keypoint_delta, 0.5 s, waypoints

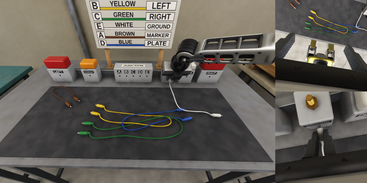R 162 334 460, 0 87 50, 100 0 0, 12. L -106 -44 308, 0 100 0, 100 0 0, 110. Base. Head 0 43. Camera 386, 0 68 73, 100 0 0

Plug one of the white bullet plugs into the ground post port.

R500500501512500501489500500 L500501501 B500500500
